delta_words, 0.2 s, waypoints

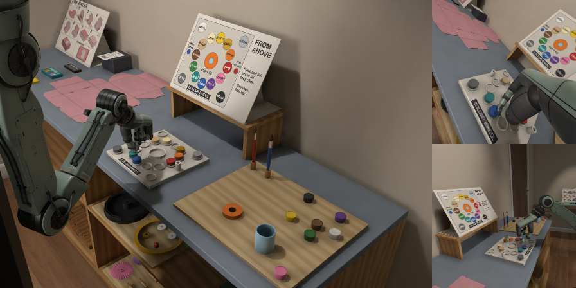R -253 754 1235, 2 100 4, 36 -4 93, 0, tips 20 48 146, 23 64 147, 8 52 83, -13 49 74. Base. Camera 831, 1 51 86, 100 -2 0

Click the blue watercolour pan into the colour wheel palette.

R down 1 tipaway 0 open 7t499486503i498514503m500501504r500499506 B500500500
